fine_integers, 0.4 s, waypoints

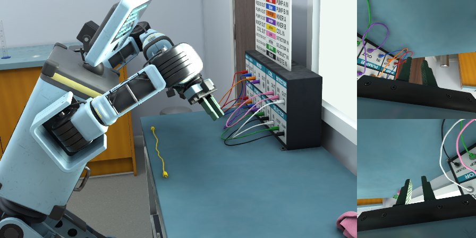R 524 -69 1011, 47 -44 -77, 69 72 1, 24. L 468 234 1003, 39 51 -77, -79 62 1, 24. Base. Camera 216 -1647 1540, 11 94 -32, 99 -13 -6
52424,-6892,101124,9254,22910,-3308,2380,46825,23420,100257,-10869,22360,4026,2381,0,0,0

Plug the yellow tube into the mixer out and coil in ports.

41119,-11578,97014,14486,20652,-5214,2380,38507,24233,96585,-15234,20135,5739,2381,3,0,0
